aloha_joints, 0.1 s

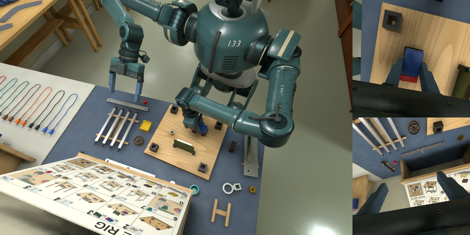R joints 142 56 -123 128 -97 63 -116, 460 -199 264, 64 10 -77, -16 99 -1, 99. L joints 92 16 -101 110 -85 95 12, 333 58 56, -10 27 -96, 99 16 -6, 33. Torso joints 348. Base. Camera 697 226 805, -40 -33 -86, -55 83 -6
[1.605, 0.285, -1.761, 1.922, -1.485, 1.657, 0.212, 0.30, 2.477, 0.978, -2.139, 2.235, -1.687, 1.099, -2.031, 0.90, 0.348, 0.000, 0.000, 0.000]

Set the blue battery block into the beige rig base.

[1.589, 0.260, -1.762, 1.847, -1.423, 1.698, 0.147, 0.00, 2.477, 0.978, -2.139, 2.235, -1.687, 1.099, -2.031, 0.90, 0.348, 0.000, 0.000, 0.000]
